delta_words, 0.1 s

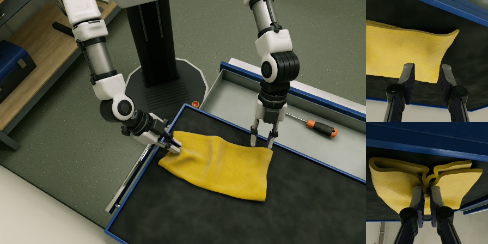R -64 768 340, 61 78 -15, 23 0 97, 7. L 181 723 331, -8 89 -44, 99 0 -17, 31. Camera 1766, -5 88 48, 100 5 0

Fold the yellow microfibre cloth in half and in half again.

R right 5 down 2 near 6 tipaway 0 close 2 L right 11 down 17 tipaway 1
